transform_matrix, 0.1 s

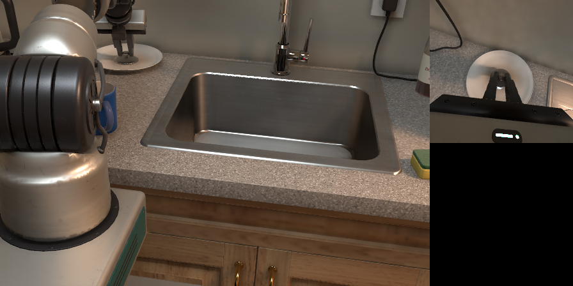R 864 176 208, 61 12 -79, 20 -98 0, 19. Camera -523 -283 766, 85 12 -50, 16 -99 3
matrix: 0.769 0.200 0.607 0.864 0.158 -0.980 0.123 0.176 0.619 0.001 -0.785 0.208; gripper: 0.019

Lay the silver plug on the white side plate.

matrix: 0.768 0.208 0.606 0.863 0.164 -0.978 0.128 0.176 0.619 0.001 -0.785 0.208; gripper: 0.059
